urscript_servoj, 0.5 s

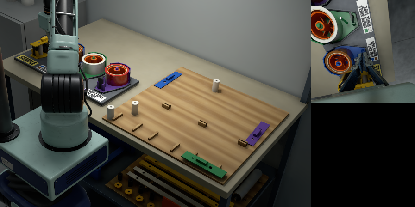R joints -43 49 14 72 -11 61 -32, 411 474 77, -1 0 -100, -100 0 1, 3. Torso joints 353. Base. Camera -630 -768 954, 67 47 -57, 61 -79 7
servoj([-0.7559, 0.8492, 0.2358, 1.2624, -0.1992, 1.0593, -0.5612])
rq_move(250)
set_torso([0.353])
set_base([0.000, 0.000, 0.0000])

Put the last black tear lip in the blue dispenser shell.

servoj([-0.7569, 0.8543, 0.2354, 1.2676, -0.2000, 1.0471, -0.5597])
rq_move(222)
